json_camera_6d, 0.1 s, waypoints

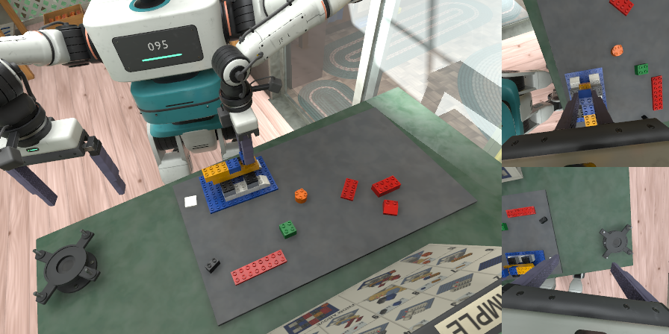R -326 50 627, 10 63 77, -99 16 0, 128. L -11 -33 810, 10 62 78, 32 72 -62, 31. Base. Camera 718, -10 -63 -77
{"right": {"position": [-0.326, 0.050, 0.627], "rotation": [0.125, 0.761, -0.636, -0.987, 0.163, 0.001], "gripper": 0.128}, "left": {"position": [-0.011, -0.033, 0.810], "rotation": [0.943, -0.310, 0.122, 0.317, 0.719, -0.619], "gripper": 0.031}, "base": [0.000, 0.000, 0.000]}

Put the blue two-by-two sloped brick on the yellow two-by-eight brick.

{"right": {"position": [-0.326, 0.050, 0.627], "rotation": [0.125, 0.762, -0.636, -0.987, 0.163, 0.002], "gripper": 0.128}, "left": {"position": [-0.014, -0.028, 0.813], "rotation": [0.935, -0.326, 0.136, 0.337, 0.708, -0.620], "gripper": 0.000}, "base": [0.000, 0.000, -0.001]}
